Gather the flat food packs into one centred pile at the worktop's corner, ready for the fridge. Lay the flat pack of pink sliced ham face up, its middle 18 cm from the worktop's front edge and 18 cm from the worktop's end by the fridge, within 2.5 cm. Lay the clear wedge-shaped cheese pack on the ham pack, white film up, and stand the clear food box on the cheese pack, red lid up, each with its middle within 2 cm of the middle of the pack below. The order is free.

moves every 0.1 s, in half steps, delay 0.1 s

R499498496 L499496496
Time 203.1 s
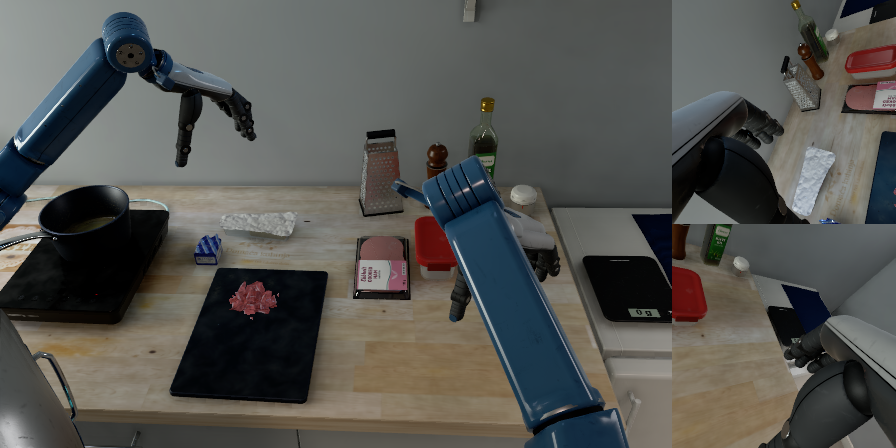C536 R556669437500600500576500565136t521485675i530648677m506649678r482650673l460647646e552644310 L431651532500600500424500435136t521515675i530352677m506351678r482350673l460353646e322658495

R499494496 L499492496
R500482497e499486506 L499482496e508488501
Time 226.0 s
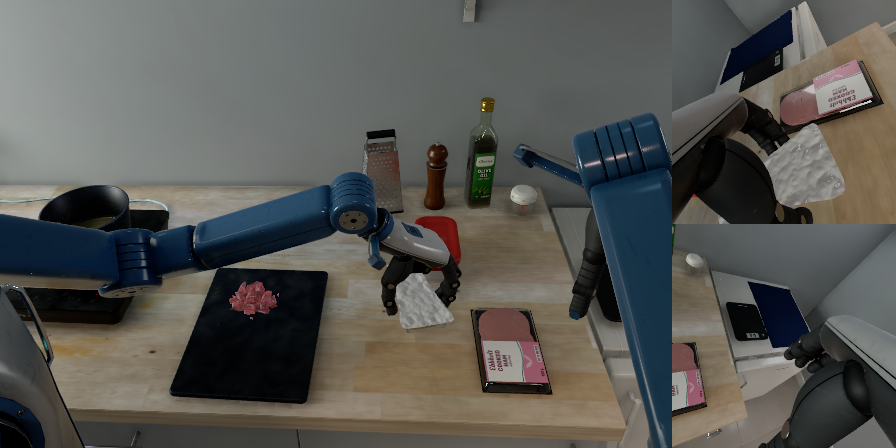C536 R589641409500600500576500565136t521485675i530648677m506649678r482650673l460647646e553615282 L534707468498600500403498476080t521486677i534383678m509386678r486441584l469442576e397674465

L602496442499534496500
L605496447499530496500
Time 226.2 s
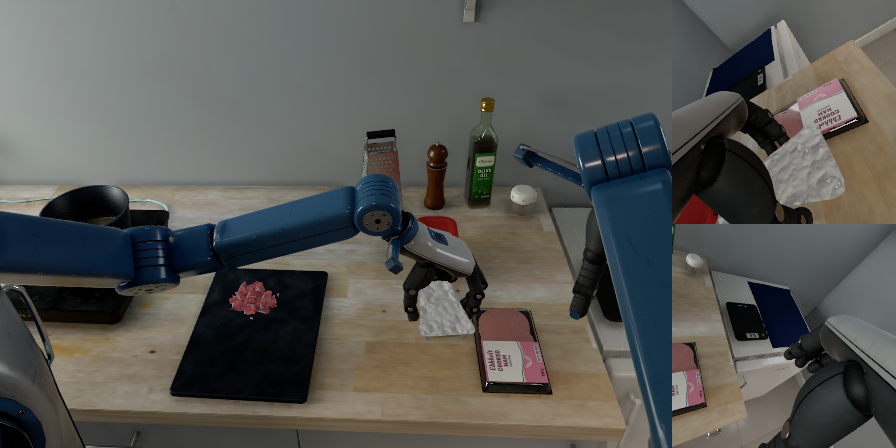C536 R589641409500600500576500565136t521485675i530648677m506649678r482650673l460647646e553615282 L547708460498600500400498492080t521486677i534383678m509386678r486441584l469442576e412669461

L606496454499524496500
L598502460499514496500
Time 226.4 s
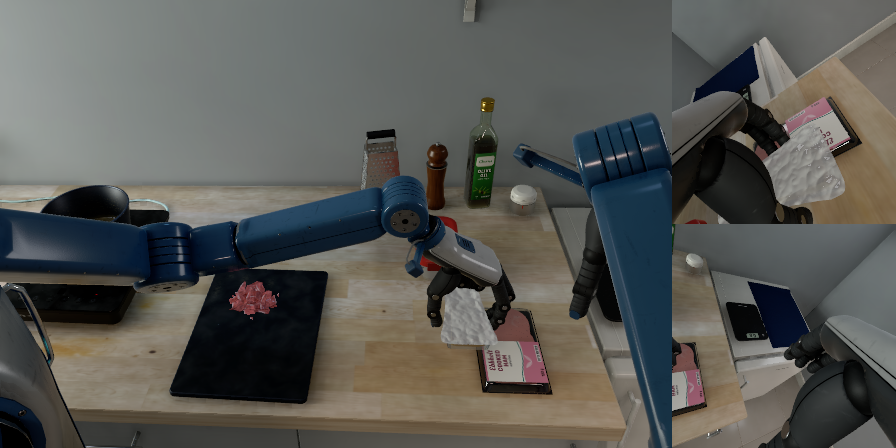C536 R589641409500600500576500565136t521485675i530648677m506649678r482650673l460647646e553615282 L555707456498600500400498500080t521486677i534383678m509386678r486441584l469442576e417666459

L584506468501506494500
L559516478
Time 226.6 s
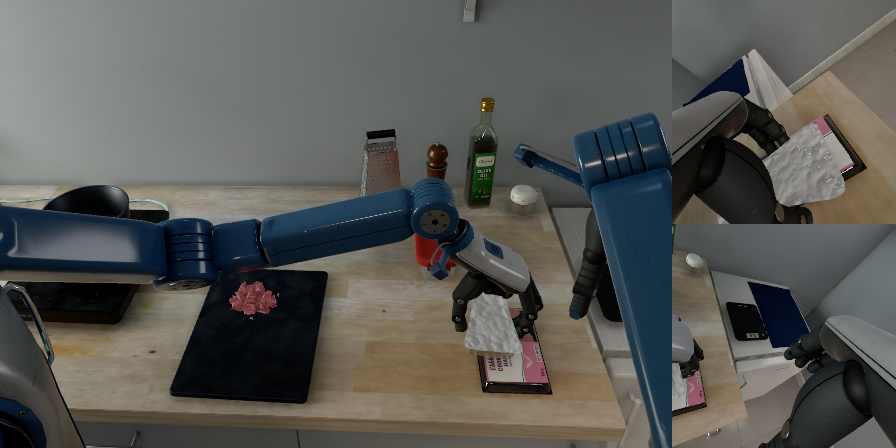C536 R589641409500600500576500565136t521485675i530648677m506649678r482650673l460647646e553615282 L565708452498600499400498507080t521486677i534383678m509386678r486441584l469442576e427661454

L533518487
L511514494
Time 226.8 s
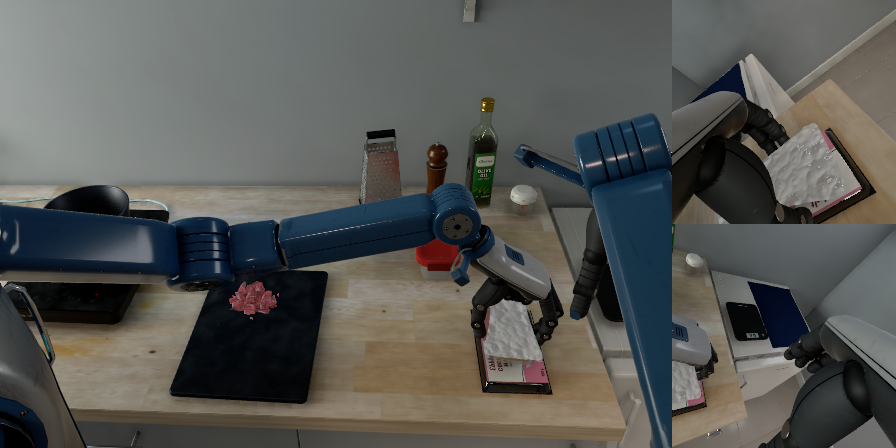C536 R589641409500600500576500565136t521485675i530648677m506649678r482650673l460647646e553615282 L573710449498600500400498508080t521486677i534383678m509386678r486441584l469442576e434658449

hold
L496498501500500497500
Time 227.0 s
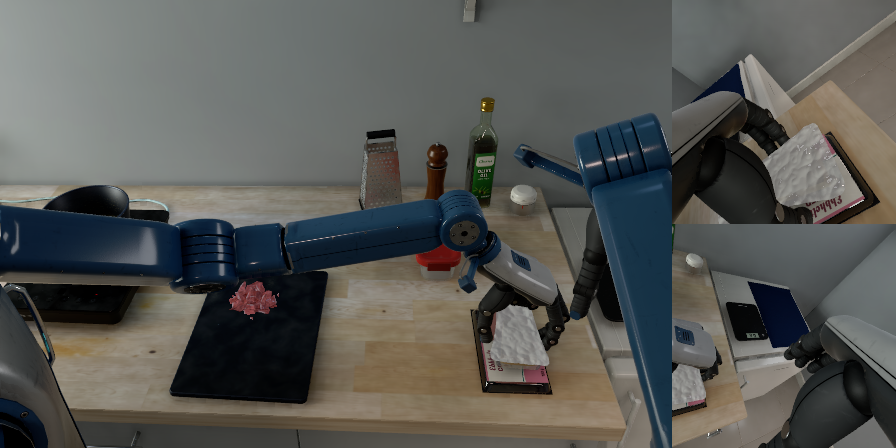C536 R589641409500600500576500565136t521485675i530648677m506649678r482650673l460647646e553615283 L575712449499600500400499508080t521486677i534383678m509386678r486441584l469442576e435658448

hold
hold
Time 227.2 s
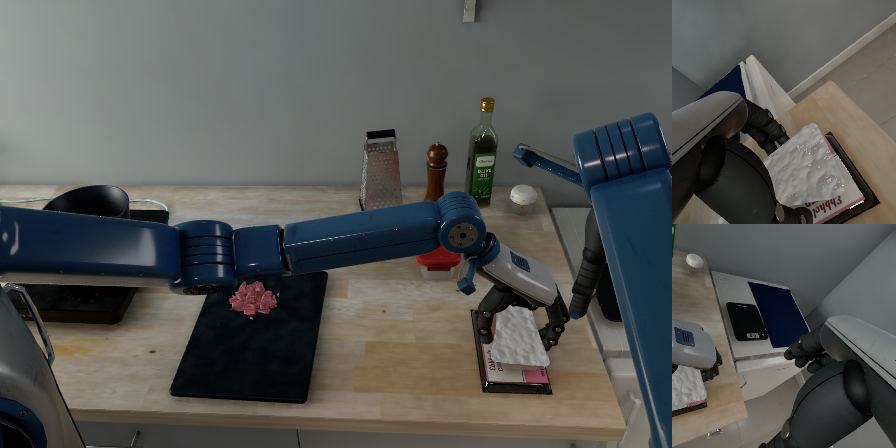C536 R589641409500600500576500565136t521485675i530648677m506649678r482650673l460647646e553615282 L575712449500600500400500508080t521486677i534383678m509386678r486441584l469442576e435659448

L496504498
L496512498
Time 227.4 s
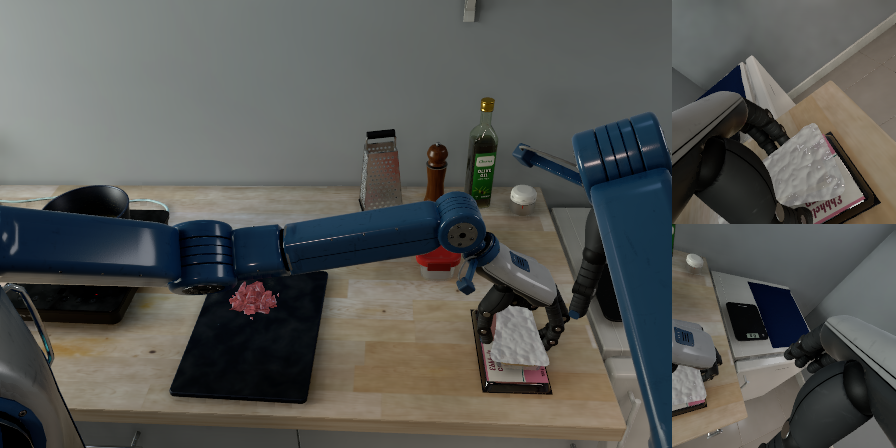C536 R589641409500600500576500565136t521485675i530648677m506649678r482650673l460647646e553615282 L575712449500600500400500508080t521486677i534383678m509386678r486441584l469442576e435659448

L493518498
L493514498t501496500
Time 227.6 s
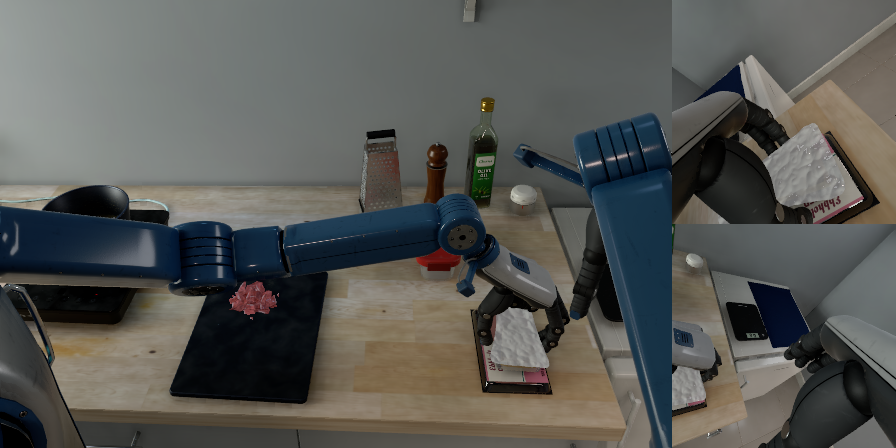C536 R589641409500600500576500565136t521485675i530648677m506649678r482650673l460647646e553615282 L575714449500600500400500508080t521486677i534383678m509386678r486441584l469442576e434660447

Lt500499500i500501500m500501500
Lt500501500i500499500m500499500
